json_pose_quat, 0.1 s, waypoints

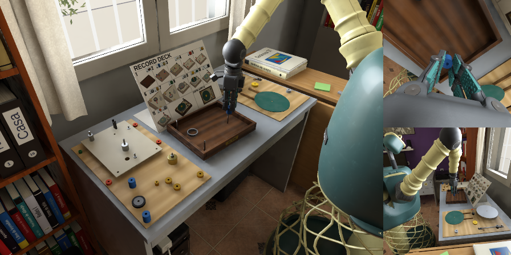R 551 -175 115, 0 1 -100, 1 -100 -1, 19. Base. Camera 383 780 734, 26 -75 -61, -95 -33 -1
{"arm": {"position": [0.551, -0.175, 0.115], "rotation": [0.003, -1.000, -0.005, 0.001], "gripper": 0.019}, "base": [0.000, 0.000, 0.000]}

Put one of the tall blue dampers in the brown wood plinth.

{"arm": {"position": [0.553, -0.175, 0.113], "rotation": [-0.002, -1.000, -0.010, 0.002], "gripper": 0.000}, "base": [0.001, 0.000, 0.000]}
